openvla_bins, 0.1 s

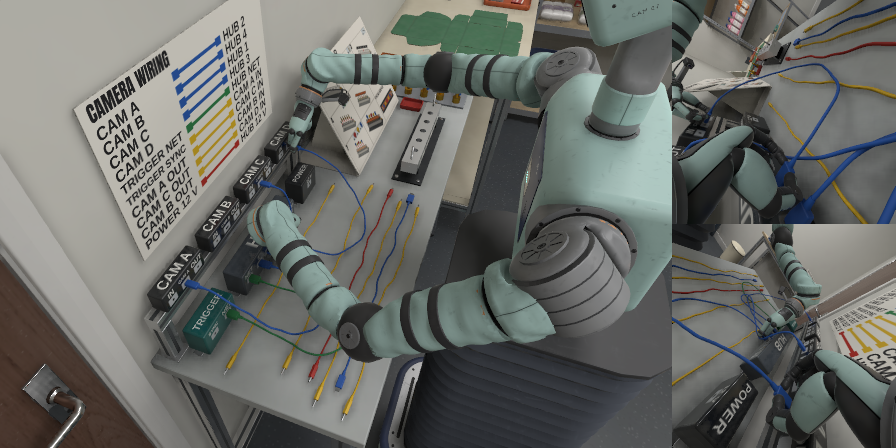R -100 -185 1135, -22 69 69, -36 60 -72, 3, tips 15 28 90, 16 49 91, 6 38 52. L -118 41 1066, -24 58 78, -38 68 -63, 6, tips 15 -26 91, 16 -51 92, 6 -38 53. Base. Camera 829, 0 -70 -72

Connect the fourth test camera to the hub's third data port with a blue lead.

128 128 128 130 128 128 0 128 128 128 128 128 128 128 128 128 128 128 128 128 128 128 0 128 127 127 128 129 126 128 128 128 128 128 128
